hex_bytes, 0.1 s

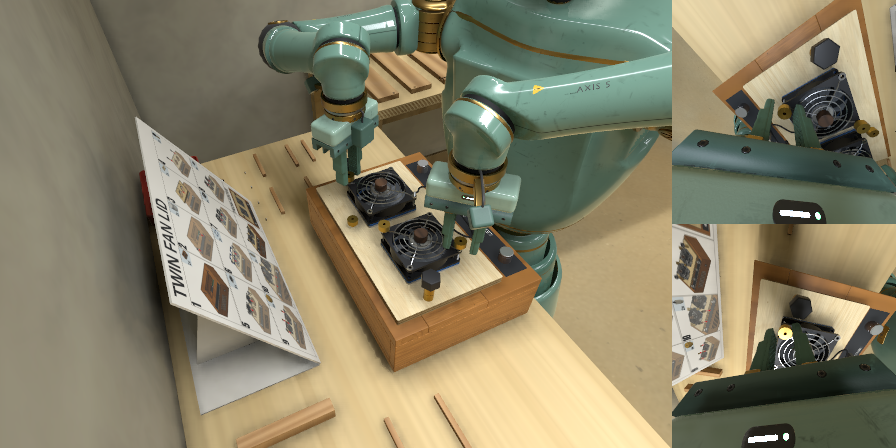R -10 490 606, 0 100 0, 65 0 76, 24. L 151 495 439, 0 100 0, -93 0 37, 28. Base. Camera 660, -5 71 70, 100 6 0

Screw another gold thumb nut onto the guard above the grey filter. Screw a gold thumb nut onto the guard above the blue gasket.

800805808800800800C918047FE7FE7FB80B7C8BFC800800800
